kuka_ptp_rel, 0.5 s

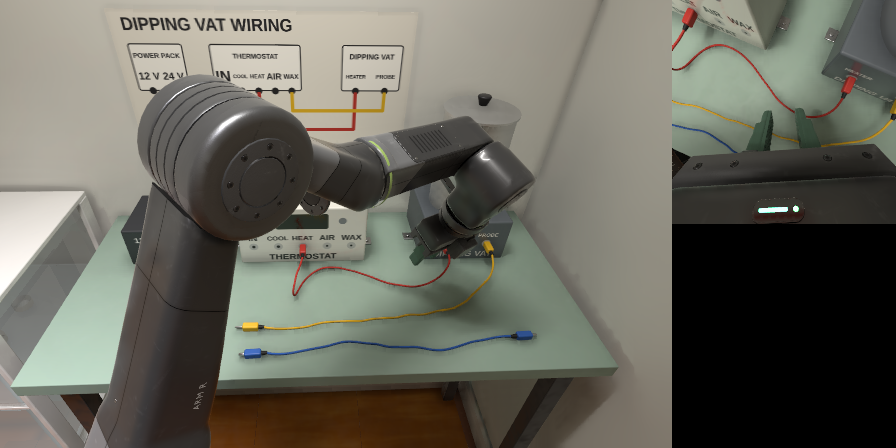R joints 21 35 64 25 78 -84, 601 -174 112, 22 36 -91, 85 -53 0, 28. Torso joints 283. Camera 43 -270 593, 71 35 -61, 45 -89 2

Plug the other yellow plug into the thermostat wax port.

PTP_REL {A1 -3.40, A2 -5.82, A3 9.71, A4 0.24, A5 1.33, A6 -13.05}
